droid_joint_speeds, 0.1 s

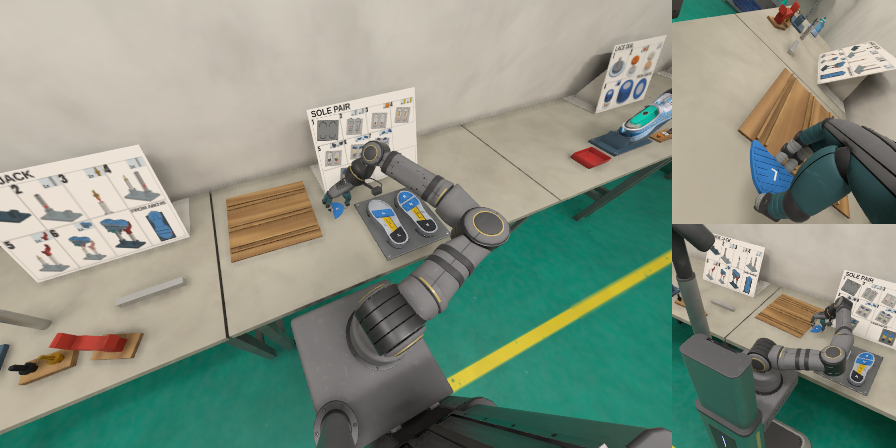R joints 82 81 94 103 -48 72 -61, 442 -60 74, 0 0 -100, 21 98 1, 34, tips 13 15 105, 17 61 105, 3 61 105. Torso joints 482. Base. Head -23 54. Camera 7 130 644, 54 -23 -81, -39 -92 0

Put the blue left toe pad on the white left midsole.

[-0.18, 0.06, 0.01, -0.41, 0.07, 0.54, -0.70, 0.76, 0.000, 0.000, 0.000, 0.000, 0.000, 0.000, 0.000, 0.000, 0.000, -0.001, 0.000, 0.000, 0.00, 0.00, 0.00]
